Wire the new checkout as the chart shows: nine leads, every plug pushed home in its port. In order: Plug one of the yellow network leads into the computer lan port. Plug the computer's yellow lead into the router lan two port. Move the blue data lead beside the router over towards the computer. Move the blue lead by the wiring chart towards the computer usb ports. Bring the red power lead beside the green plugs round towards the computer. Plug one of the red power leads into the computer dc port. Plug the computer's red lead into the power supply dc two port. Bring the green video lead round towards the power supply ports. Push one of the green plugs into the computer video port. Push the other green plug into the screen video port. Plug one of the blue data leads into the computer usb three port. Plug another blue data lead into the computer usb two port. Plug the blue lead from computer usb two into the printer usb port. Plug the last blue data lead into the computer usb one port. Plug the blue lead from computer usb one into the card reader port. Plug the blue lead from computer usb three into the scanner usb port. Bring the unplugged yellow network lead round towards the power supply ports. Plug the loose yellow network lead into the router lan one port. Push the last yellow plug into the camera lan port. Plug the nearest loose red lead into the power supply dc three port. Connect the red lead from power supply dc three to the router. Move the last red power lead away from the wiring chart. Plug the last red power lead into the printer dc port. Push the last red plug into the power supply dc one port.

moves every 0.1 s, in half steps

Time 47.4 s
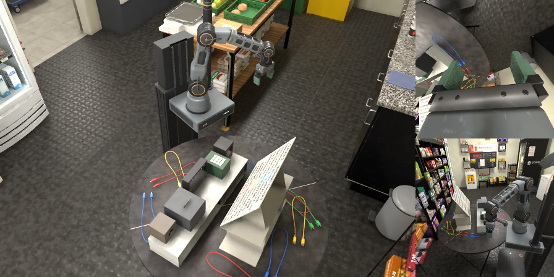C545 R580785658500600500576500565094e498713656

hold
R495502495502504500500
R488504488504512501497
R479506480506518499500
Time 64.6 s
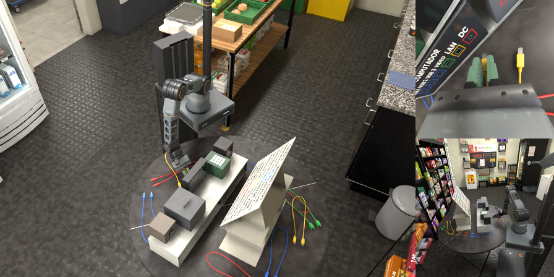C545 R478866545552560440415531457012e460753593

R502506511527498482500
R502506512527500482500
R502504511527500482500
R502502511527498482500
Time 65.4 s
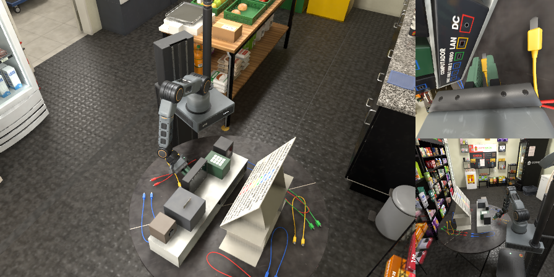C545 R479867550571562466430567476012e456756592

R501510504527502484500
R500512500525504486500
R500514498520504489500
R500512500515504492500
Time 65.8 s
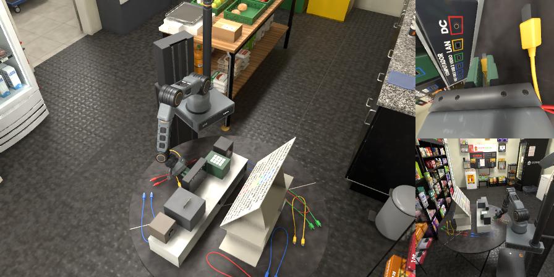C545 R479870550576559475437577491012e455761591

R500510500513504496500
R500506500507502497500
hold
R500498500500500500500
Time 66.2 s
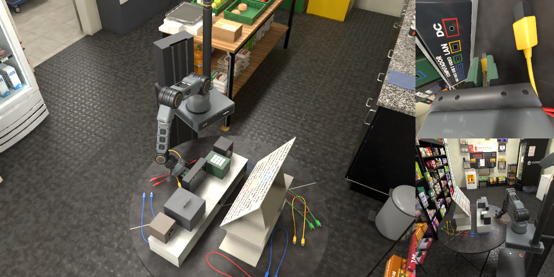C545 R479871550577559476438579495012e454763590

hold
R500500500
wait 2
R500500500500500500514
R500500500500500500512
hold
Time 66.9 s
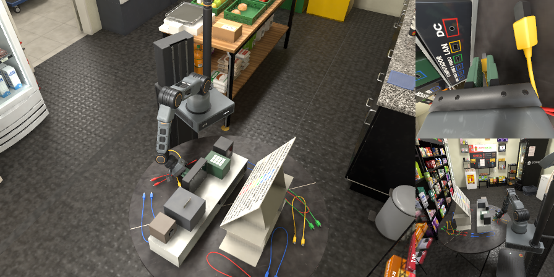C545 R479871550577559476438578495012e454763590

hold
hold
hold
hold
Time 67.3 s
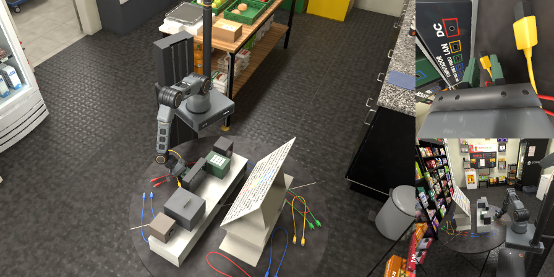C545 R479871550577559476438578495024e454763590

hold
R493494493
R488488484498500500504
R490486486491498503500
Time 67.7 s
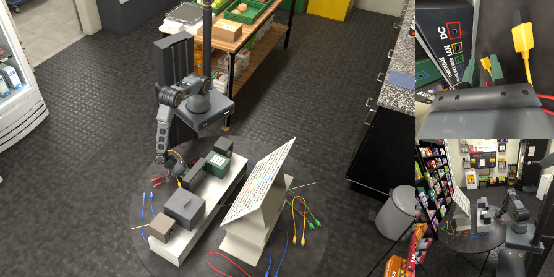C545 R477870548577559476438578494024e454763590

R493488493483494507505
R498490500474492510500
R501490504472492512500
R503490507470490511500
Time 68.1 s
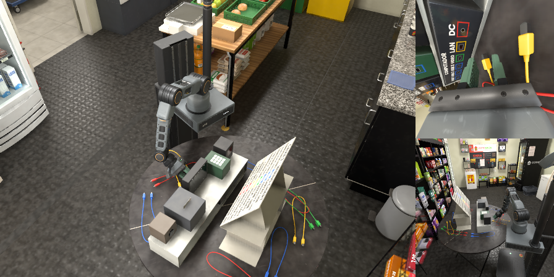C545 R477867548574560470434571478029e454759592

R503492507470490511500
R503492505470490509500
R503492507470490509505
R503492507470492511500
